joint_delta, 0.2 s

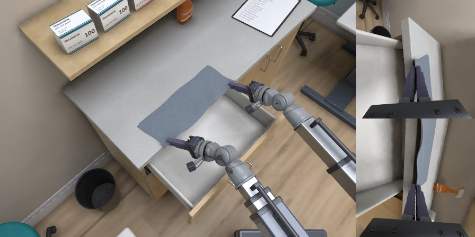R joints -32 140 142 23 -32 64, 777 337 919, 62 62 -48, 34 35 88, 2. L joints 32 18 27 -42 -41 -49, 525 590 916, 41 77 -49, 36 37 86, 4. Torso joints 544. Camera 130 550 1865, 46 1 -89, 0 -100 -1

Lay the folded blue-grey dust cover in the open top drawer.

R500501501494493505498 L500500500500500500496
